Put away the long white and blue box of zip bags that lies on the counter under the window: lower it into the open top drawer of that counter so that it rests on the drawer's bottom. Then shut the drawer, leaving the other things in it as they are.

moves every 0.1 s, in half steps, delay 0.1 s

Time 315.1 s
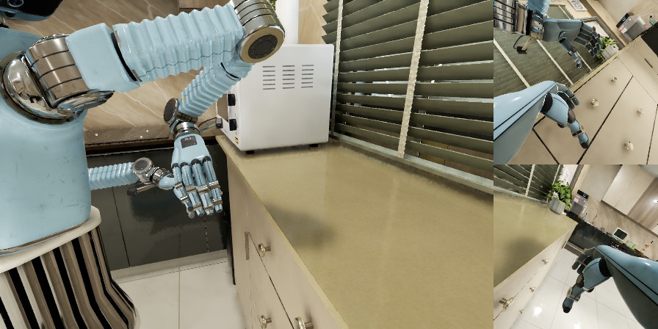C518 R483561376518598498523493403081t516540627i525638627m506638627r488639623l472641606e509478380 L468589417542588479421547539081t516460627i525362627m506362627r488361623l472359606e346569440

hold
hold
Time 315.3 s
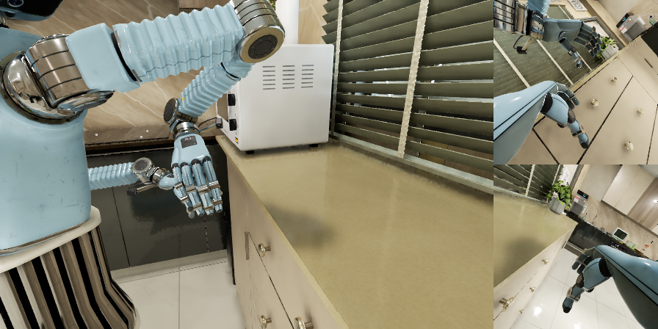C518 R483561377518598498523493403081t516540627i525638627m506638627r488639623l472641606e509478380 L468589417542588479421547539081t516460627i525362627m506362627r488361623l472359606e346569440

done
